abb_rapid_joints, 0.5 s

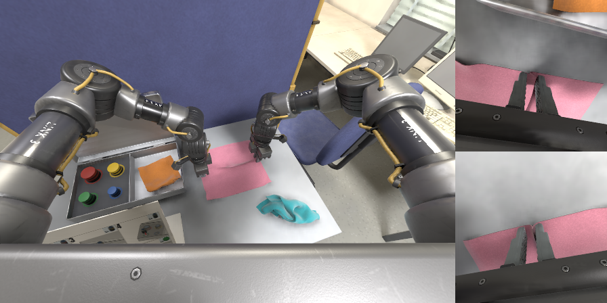R joints 87 10 -126 84 -54 1 58, 526 -133 14, 0 0 -100, -96 -29 0, 15. L joints 86 10 -123 98 -57 -9 104, 454 106 14, 1 0 -100, 96 29 1, 15. Torso joints 787. Base. Head 0 56. Camera 119 0 671, 56 0 -83, 0 -100 0
T_ROB_R: MoveAbsJ [87.4,10.4,-126.0,84.3,-53.5,0.6,58.2], vmax, fine, tool0;
T_ROB_R: g_MoveTo 15.1;
T_ROB_L: MoveAbsJ [85.6,10.1,-122.7,98.4,-57.5,-9.2,103.6], vmax, fine, tool0;
T_ROB_L: g_MoveTo 15.1;
Set_torso [787.0];
Set_base [0.0,0.0,0.0];
Set_head [-0.1,56.2];

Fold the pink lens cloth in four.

T_ROB_R: MoveAbsJ [87.4,10.6,-126.0,84.3,-53.6,0.8,58.1], vmax, fine, tool0;
T_ROB_R: g_MoveTo 4.6;
T_ROB_L: MoveAbsJ [86.4,9.7,-124.2,98.6,-56.0,-8.6,104.2], vmax, fine, tool0;
T_ROB_L: g_MoveTo 4.7;
Set_torso [784.1];
